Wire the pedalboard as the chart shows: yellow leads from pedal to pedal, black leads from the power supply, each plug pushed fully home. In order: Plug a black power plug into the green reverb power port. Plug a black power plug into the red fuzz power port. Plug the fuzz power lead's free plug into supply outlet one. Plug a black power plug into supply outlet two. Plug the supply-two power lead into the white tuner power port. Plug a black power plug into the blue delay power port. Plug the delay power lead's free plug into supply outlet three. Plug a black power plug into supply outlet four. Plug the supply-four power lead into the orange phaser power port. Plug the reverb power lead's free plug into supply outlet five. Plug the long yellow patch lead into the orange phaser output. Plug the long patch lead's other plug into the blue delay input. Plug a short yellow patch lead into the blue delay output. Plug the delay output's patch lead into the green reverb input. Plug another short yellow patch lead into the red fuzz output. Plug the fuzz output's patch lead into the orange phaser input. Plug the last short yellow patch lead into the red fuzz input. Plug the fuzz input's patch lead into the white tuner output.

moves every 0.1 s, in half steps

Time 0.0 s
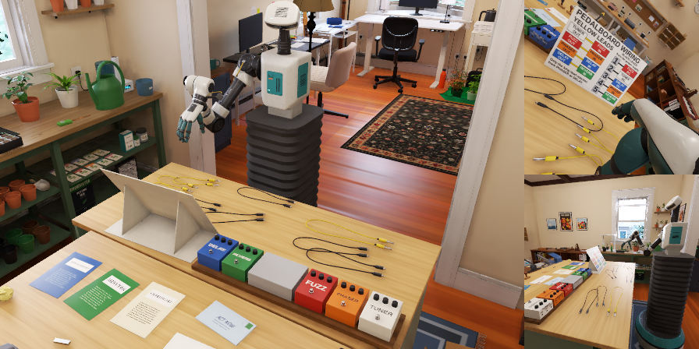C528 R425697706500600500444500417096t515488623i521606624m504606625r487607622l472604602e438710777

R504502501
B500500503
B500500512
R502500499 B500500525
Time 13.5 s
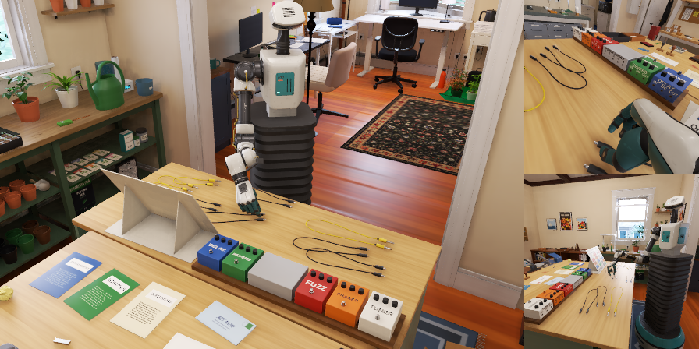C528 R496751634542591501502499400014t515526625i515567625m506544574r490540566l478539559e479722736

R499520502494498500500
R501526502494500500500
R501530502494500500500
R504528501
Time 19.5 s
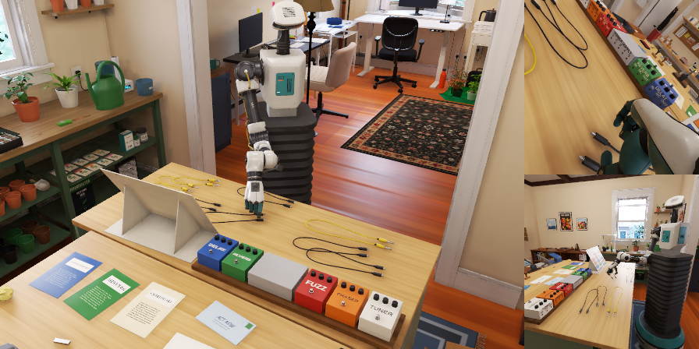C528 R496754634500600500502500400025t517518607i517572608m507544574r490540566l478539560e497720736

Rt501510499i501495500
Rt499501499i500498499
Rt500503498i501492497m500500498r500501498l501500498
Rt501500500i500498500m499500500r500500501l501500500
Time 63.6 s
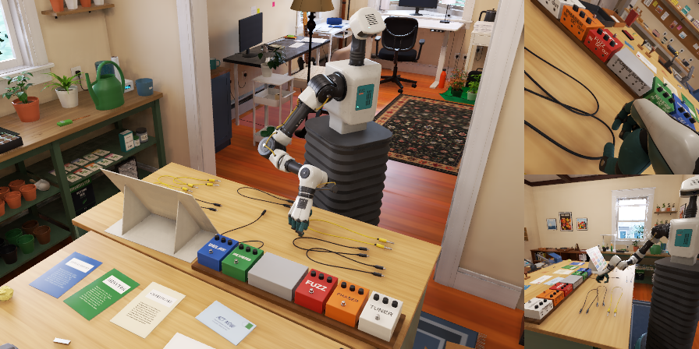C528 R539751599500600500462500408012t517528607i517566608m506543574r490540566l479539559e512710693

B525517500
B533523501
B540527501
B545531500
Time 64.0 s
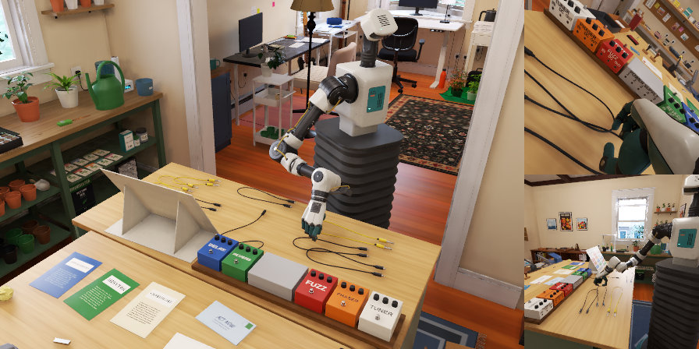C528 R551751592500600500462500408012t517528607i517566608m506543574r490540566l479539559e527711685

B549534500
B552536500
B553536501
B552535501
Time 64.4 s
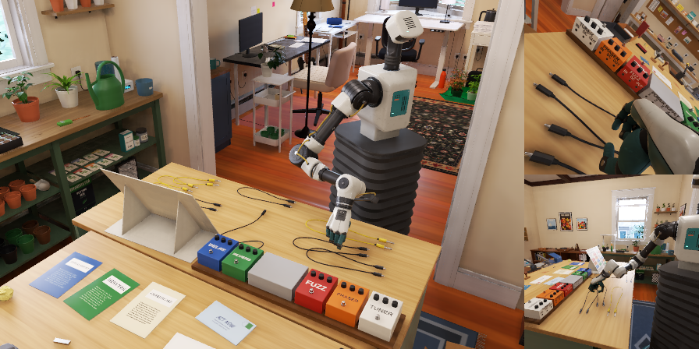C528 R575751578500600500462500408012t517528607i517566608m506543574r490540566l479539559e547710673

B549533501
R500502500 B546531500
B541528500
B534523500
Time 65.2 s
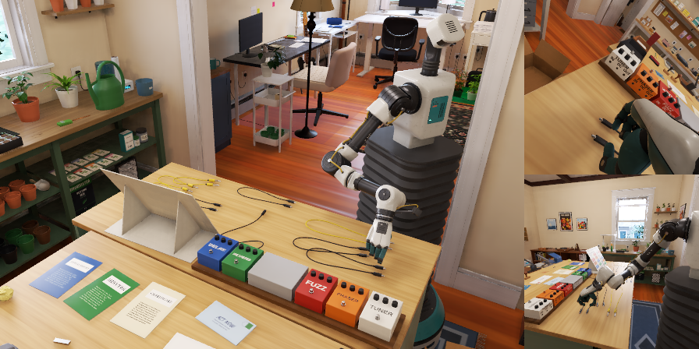C528 R604752561500600500462500408012t517528607i517566608m506543574r490540566l479539559e575709656

hold
hold
hold
hold
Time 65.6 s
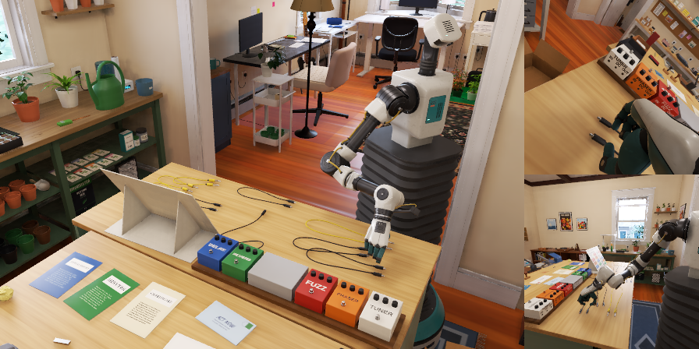C528 R603751561500600500462500408012t517528607i517566608m506543574r490540566l479539559e575709656

R504504499t500501499i500499499
R502508499t500503499i500497499m500500499r500500498l500501499
R498514499t500503500i500497500m500501501r500499500l500501500
R500516500t500502499i500498499m500501500r500500499
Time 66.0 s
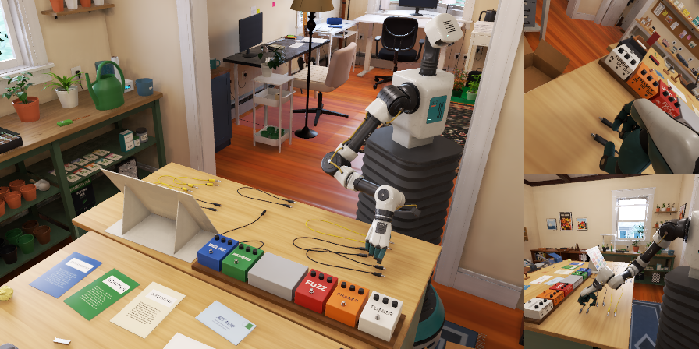C528 R603753561500600500462500408008t517530606i518564607m506543573r490540565l479539559e576710656

R500520500t500503499i500497499m500500497r500500497l500500498
R502522501499498502500t500499500i500499500m500500501r500500501l500499500
R502524499t500501500i500497500m500500499r500500499l500500499
R502524499t500499501i500501501m500500502r500500502l500500502
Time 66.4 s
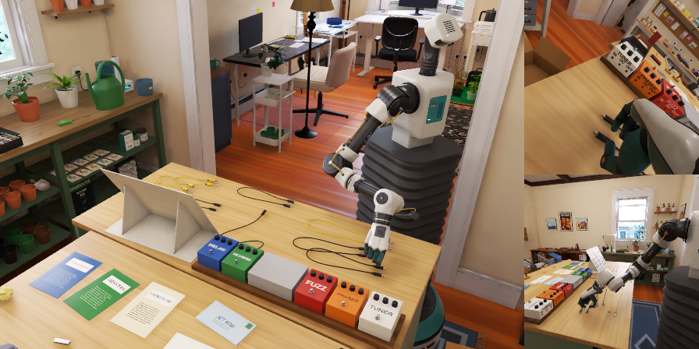C528 R603756561500600500463500407007t517531606i518562607m506543573r490540565l478539558e578712658

R501524498
R500524500
R502524501
R502520501
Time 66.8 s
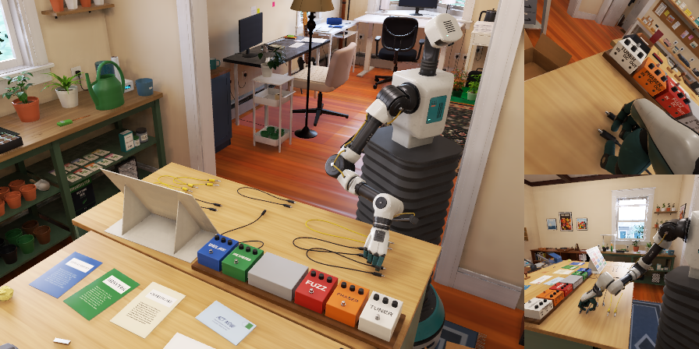C528 R603761561500600500463500407007t517531606i518563608m506543574r490540566l478539560e581714658

R502514501
R502510501
hold
hold
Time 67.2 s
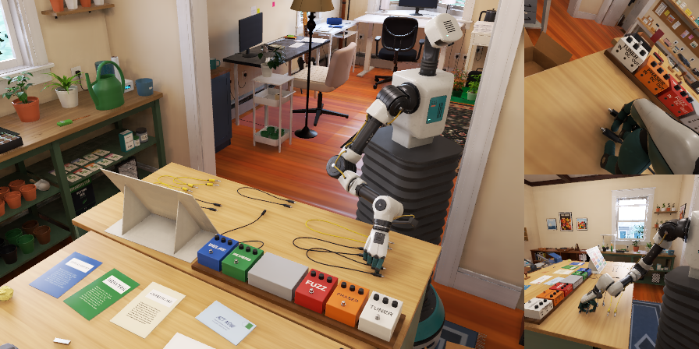C528 R603763561499600500463500407007t517531606i518563608m506543574r490540566l478539560e582715659

hold
Rt500505500i500495500
R502504501
Ri500495500
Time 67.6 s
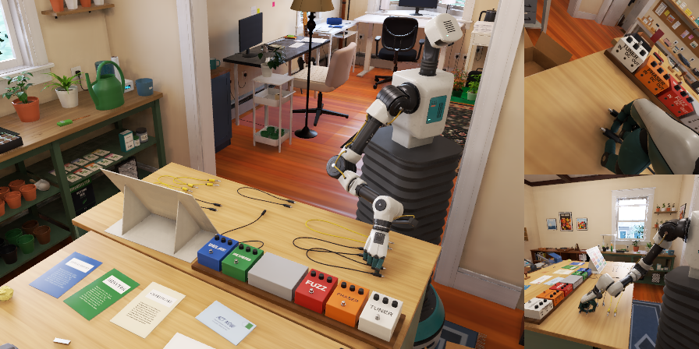C528 R603763561499600500463500407002t517534606i518560608m506543574r490540566l478539560e582715659

Ri501495500
Rt500498499i500498499l501500499
Rt501501498i501497498m500500497r500500497l501500497
hold
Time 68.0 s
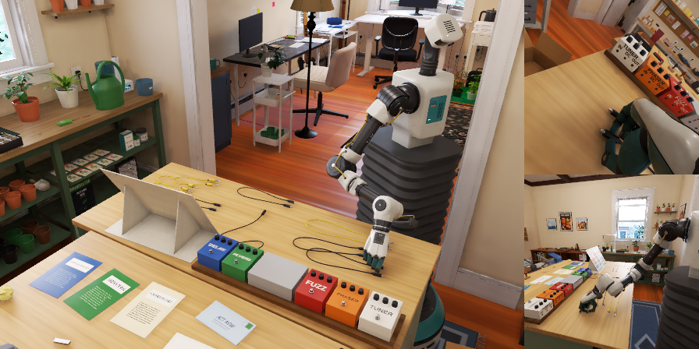C528 R603763561499600500463500407002t517534606i518558608m506543573r490540565l479539559e582715659

Rt501504499i501497499m500500497r500500497
Rt500503499m500500497r500500497l500500498
R502498499t500505498i500495498m500500497l500500498
R502496499t500506497i500494497m500500497r500500497l500500498
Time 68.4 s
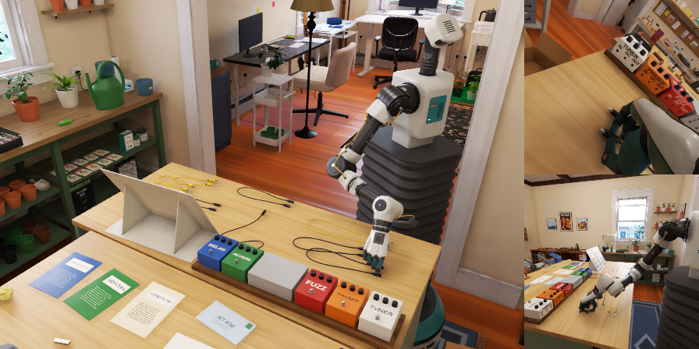C528 R603763561499600500463500407000t518535606i519557608m506543569r490540561l479539556e582715659

R502490499t501507497i501493497m500500497r500500497l501501498
R502486501m500500497l501501498
R502482501m500500497r500501497l500501498
R502482501m500500497l500500498
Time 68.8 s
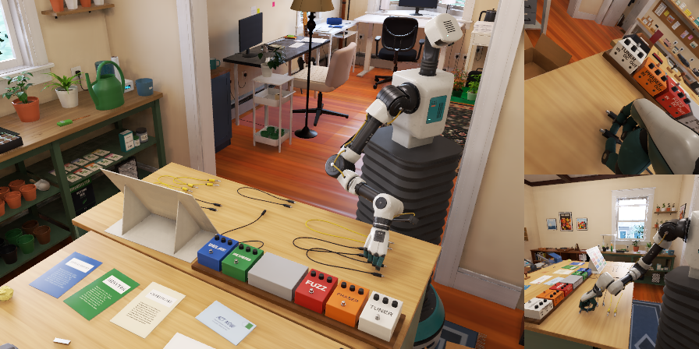C528 R603760561500600500463500407000t518535606i519557608m507543565r490540558l479540553e580714658

R502480501m500501498l500501498
R502482501
R502480501m500501499r499501499l500501499
R502478499
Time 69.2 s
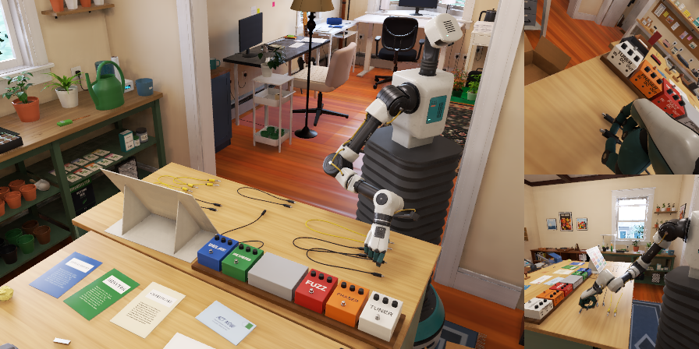C528 R603756561500600500463500407000t518535606i519557608m507544563r490541557l479541551e578712657

R502478499
R504480499i501493496r500502499
R502486501
R502490501
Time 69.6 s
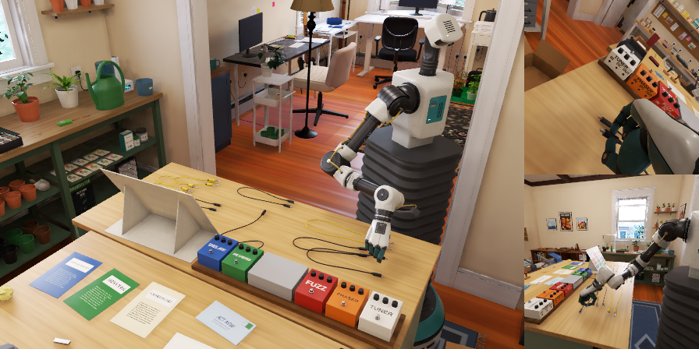C528 R603752561500600500463500407000t518535606i518557608m507545563r490542556l478542551e575709656

R502494501
hold
hold
hold
R501502498501502498500t501508497i502492495
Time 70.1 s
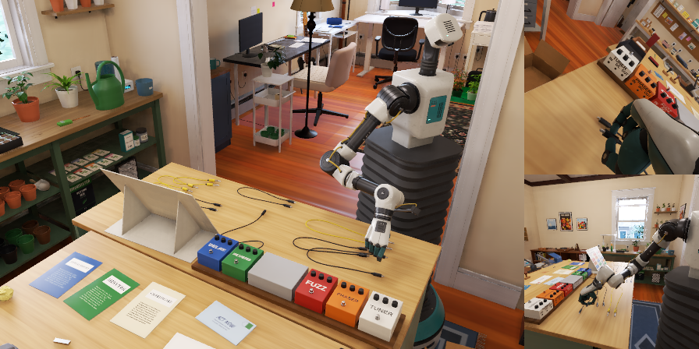C528 R603751561500600500463500407000t518535606i518557608m507545563r490543556l478542551e574708656

R495502496501506498500
R489502495503514497500i502491495
R483502495504522495500
R477502493504528493500
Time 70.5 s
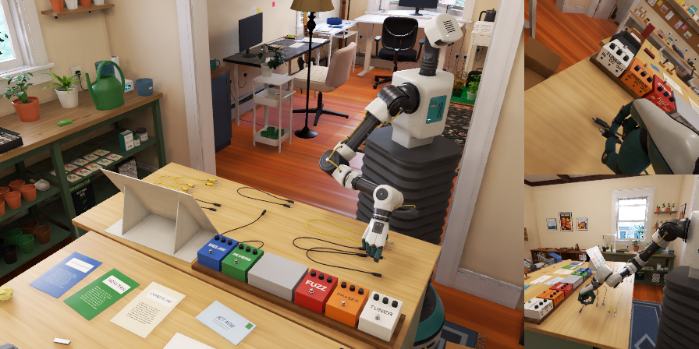C528 R600751560503600502453503412000t518536606i519557608m507545563r490543556l478542551e573707654

R471502491502532492500
R469502491502532492500
R469502491504534493500
R471502491504534493500
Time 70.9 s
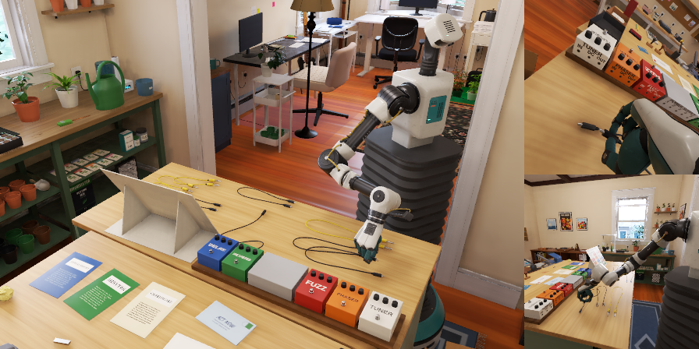C528 R594751558509600503435508425000t518536606i519557608m507545563r490543556l478542551e571704650

R471502491505534491500
R471502493505532491500
R471502493505532491500
R471502493504532493500
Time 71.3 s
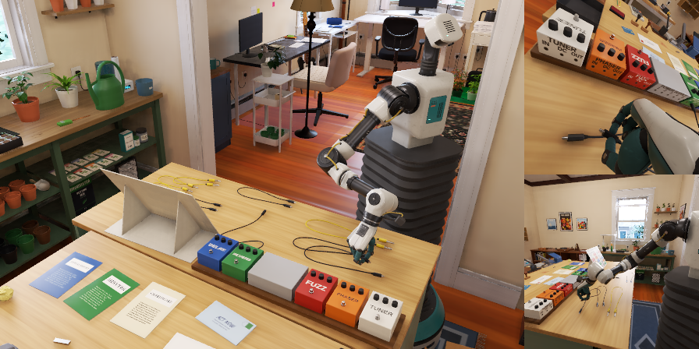C528 R589751557515599503422514439000t518536606i519557608m507545563r490543556l478542551e570701647

R471502491504534493500
R471502491504534493500
R471502491502534492500
R471502493502532492500
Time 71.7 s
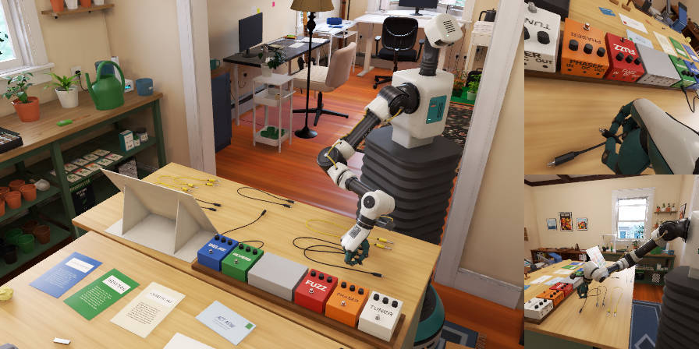C528 R582751555522598501410520462000t518536606i519557608m507545563r490543556l478542551e569699643

R470502495505532491500
R468502495505532491500
R471502493505532491500
R471502493504532493500
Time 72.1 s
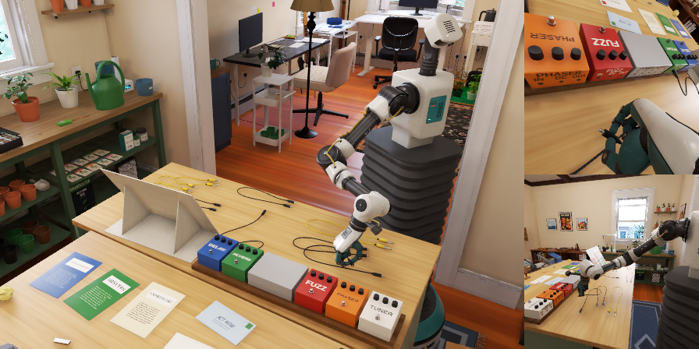C528 R576751554528596498405527483000t518536606i519557608m507545563r490543556l478542551e568696640

R471502493504534493500
R470504495504534493500
R471502493503534490500
R471502493503532490500
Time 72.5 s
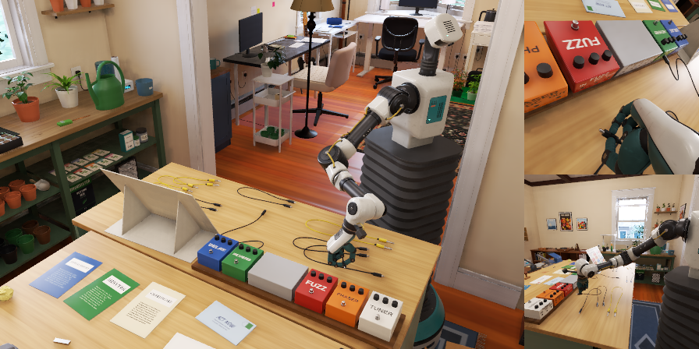C528 R571752552532595494405532503000t518536606i519557608m507545563r490543556l478542551e569694636

R471500493502532492500
R471502491504532493500
R471502487504534493500
R471506479502534492500
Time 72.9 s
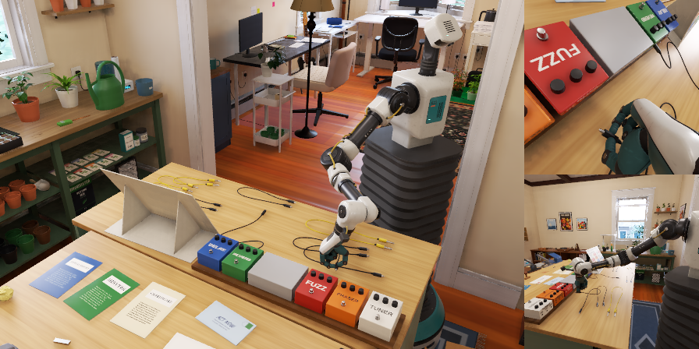C528 R564752549536593488412538527000t518536606i519557608m507545563r490543556l478542551e571694631

R470508474500532494500
R473510471500530494500
R478508470499526496500
R487508475499520498500
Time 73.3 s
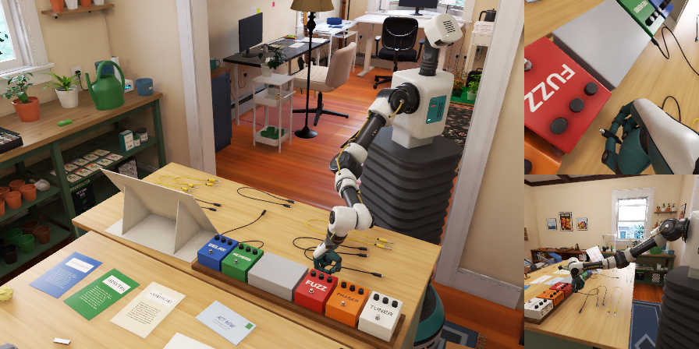C528 R558753543537591481420542544000t518536606i519557608m507545563r490543556l478542551e579694623

R492506485498512499500
R497502495
hold
R501500502
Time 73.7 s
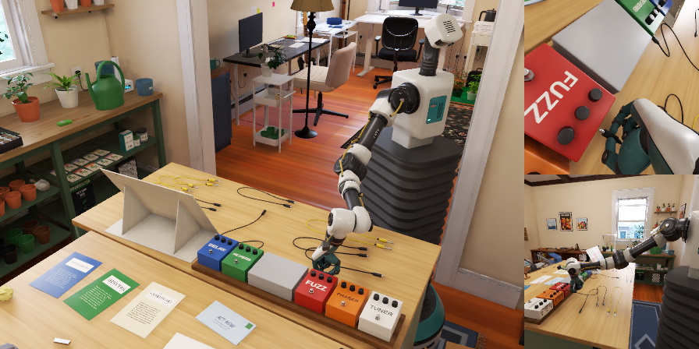C528 R558754541537591479422542546000t518536606i519556608m507545563r490543556l478542551e583694619

hold
hold
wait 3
R501498504
hold
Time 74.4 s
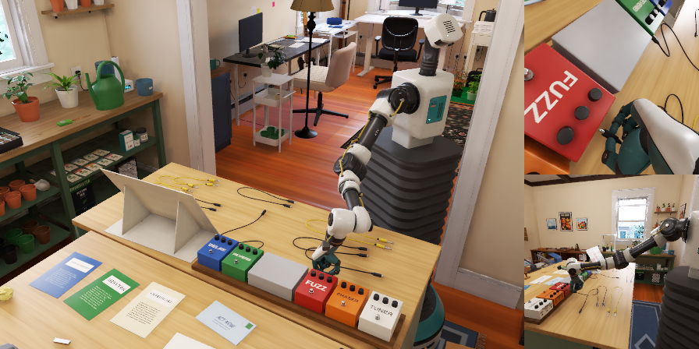C528 R557754541536591479422542546000t518536606i519556608m507545563r490543556l478542551e582694619

R501498504
hold
hold
R499500502501502498500
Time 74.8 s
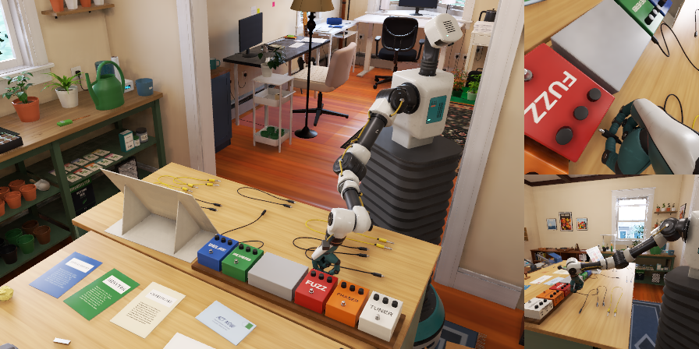C528 R557754542537591479422542546000t518536606i519556608m507545563r490543556l478542551e582694620

R498498499501504498500
R496498499501506498500
R496498499502506501500
R497500497
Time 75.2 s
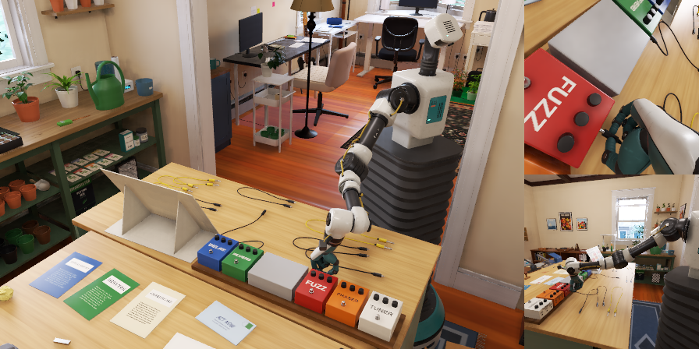C528 R556753541537591479424542549000t518536606i519556608m507545563r490543556l478542551e583693617

R499500496
R499500496
R499500498
R498500499
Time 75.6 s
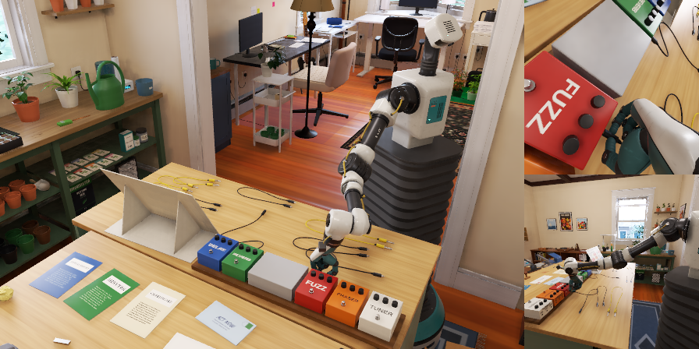C528 R556754540537591479424542550000t518536606i519556608m507545563r490543556l478542551e586692615

R498500499
R499500498
R499500496
hold
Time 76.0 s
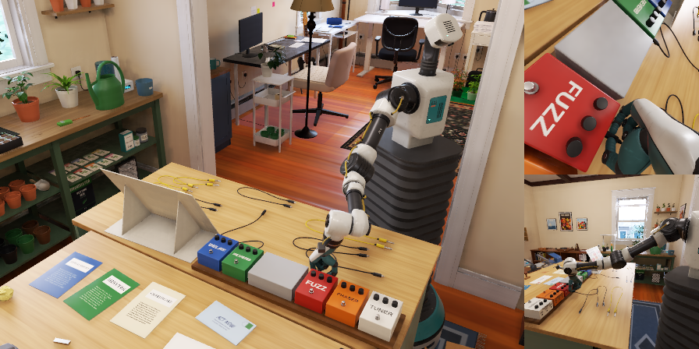C528 R555754539537591479424542550000t518536606i519556608m507545563r490543556l478542551e587691613

R500498500
hold
hold
R501500502
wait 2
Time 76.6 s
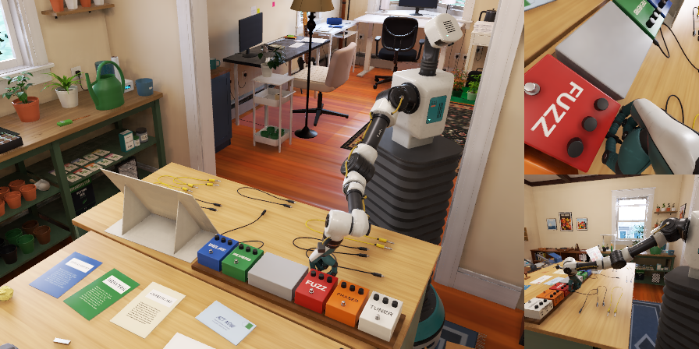C528 R555753539536591479424542550000t518536606i519556608m507545563r490543556l478542551e588691612

R500500500t502507497i501491494
R501500498
R501500498
R499500496
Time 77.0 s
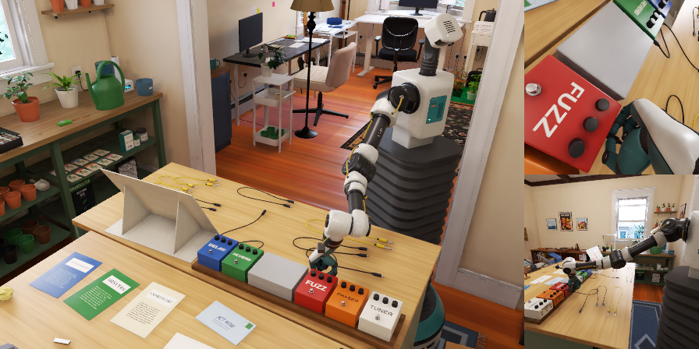C528 R555753538536591479424542550000t518535606i519556608m507545563r490543556l478542551e589690611

hold
R499500496
R497500495
R498500493
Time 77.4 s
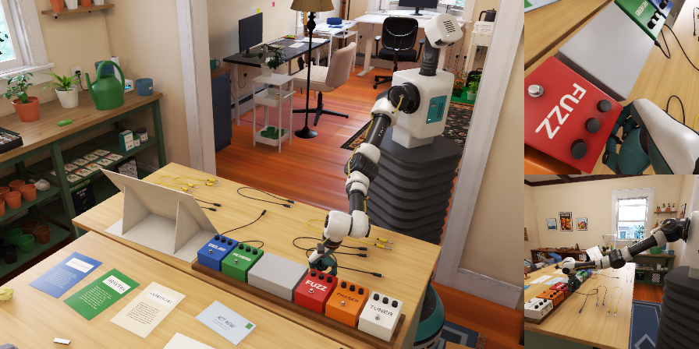C528 R554754537537591479424542550000t517535606i519556608m507545563r490543556l478542551e591689609

R498498493
hold
hold
hold
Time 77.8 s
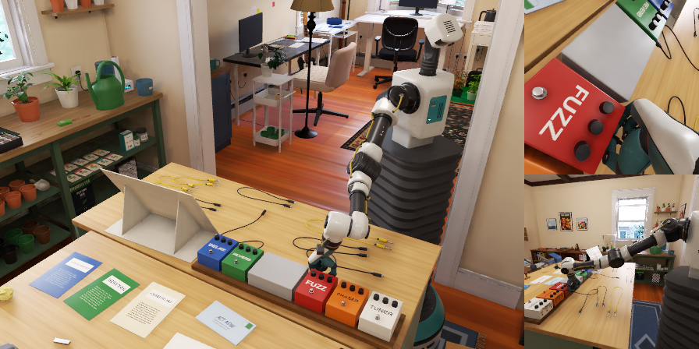C528 R554754537537591479424542550000t517535606i519556608m507545563r490543556l478542551e592687607

hold
R501498498
R499498498
R499498496
R499498496
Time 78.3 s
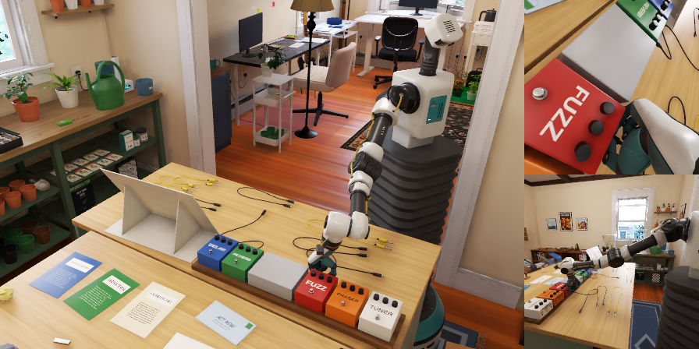C528 R554754536537591479424542550000t517535606i518556608m507545563r490543556l478542551e593686606

hold
hold
Rt504508497
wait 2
R502498501t504506498i502493495
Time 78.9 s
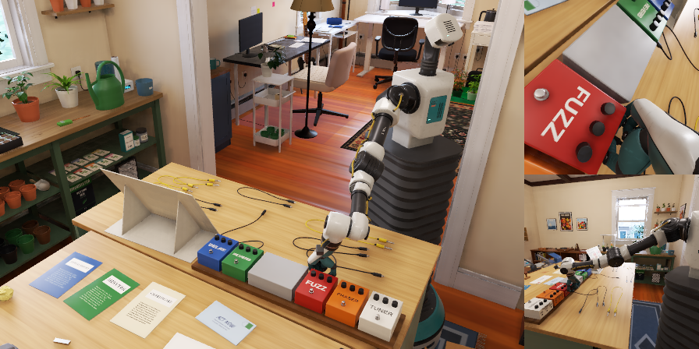C528 R554754536536591479424542550000t517535606i518556608m507545563r490543556l478542551e594686605

Rt503504499i501494497
R503498503i501495497
R505498504t502503499i501496498m500500501r500500501
R505500506t501502499m500500502r500499502l500500501
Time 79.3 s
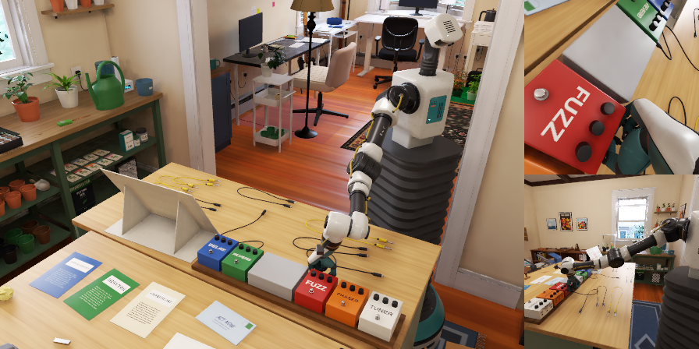C528 R554754536536591479424542550001t518535606i519557608m507545563r490543556l478542551e592687607

R505500506i501497498m500500503r500499503l500499502
R506498508i500497498m500499503l501499503
Rm500499503r500499502
R504500507t500501500r500499502
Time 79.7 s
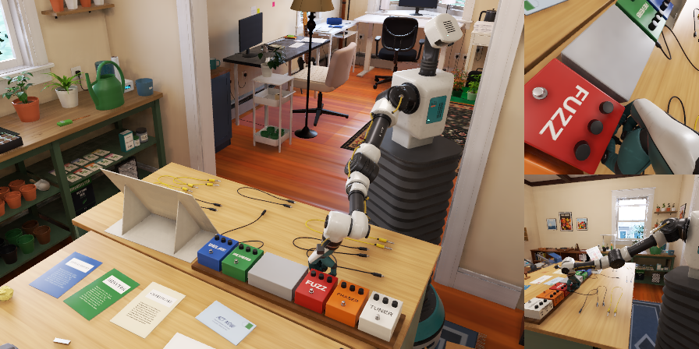C528 R554753537536591479424542550000t518535606i519557608m507544567r490542559l479540554e591689609

R504500507i500498499m500500502r500499502l500500501
R505500510m500500502l500499502
Rr500500501
Rr500500501
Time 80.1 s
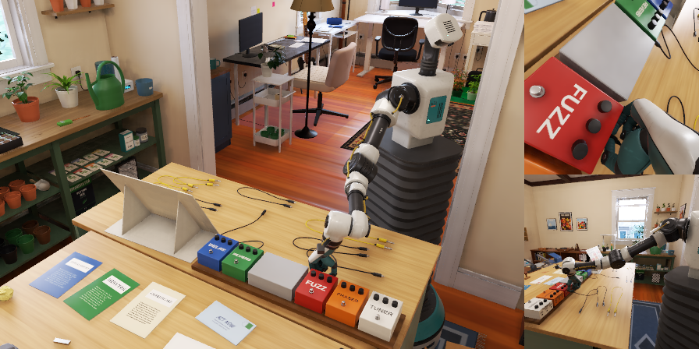C528 R554753537536591479424542550001t519534607i519557608m507544569r490541561l479539556e590690610

Rm500500501
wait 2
Ri500499499
Rt501500500i500499500
Rt500498500i500502500
Rt500495500i500505500
Rt499492501i499510500m500500501r500500501l500500501
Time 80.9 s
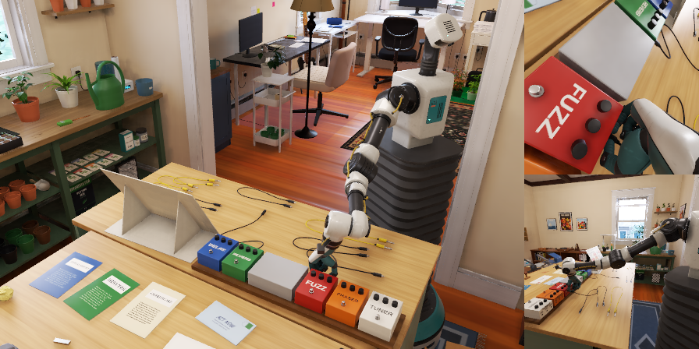C528 R554754537537591479424542550006t519531607i518560608m507544570r490541562l479539556e590690610

Rt499495500i499507500m500500502r500500502l500500502
Rt499498500m500500503
Rm500500503r500500502l500500502
R503496505r500500502
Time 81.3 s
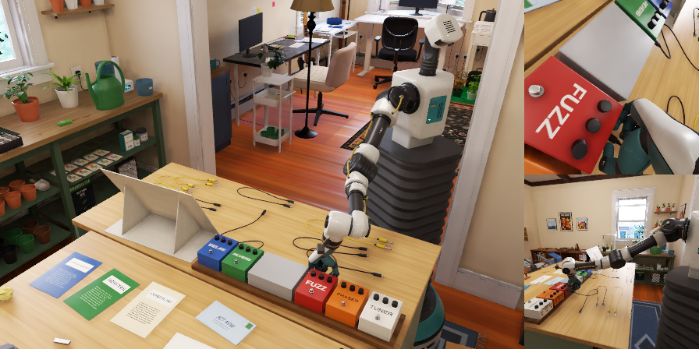C528 R554754537536591479424542550012t518528607i518566608m507543573r490541564l478539558e590690610

R502490509m500500502
R500480515499498502500r500499502l500500501
R502468521499494502500
R507464525501486504500
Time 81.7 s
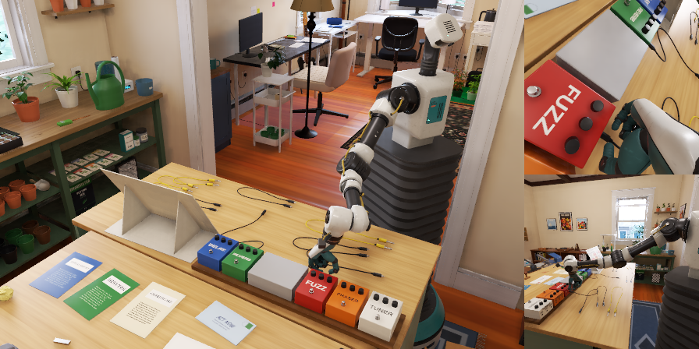C528 R555749540536591480422541548012t518528607i518566608m507543574r490540566l478539559e584691615

R518466522502478507500
R528474519503470511500
R531478514502468513500
R534484510504466514500
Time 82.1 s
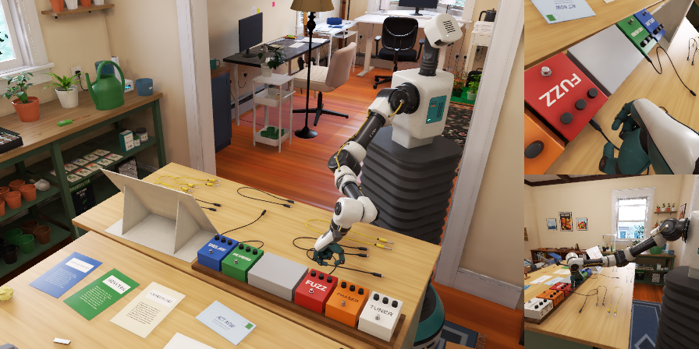C528 R558744543532594487413535535012t518528607i518566608m507543574r490540566l478539559e578693622

R535484508505466512500
R537488509503464511500
R535490508500464513500
R535496508501464511500
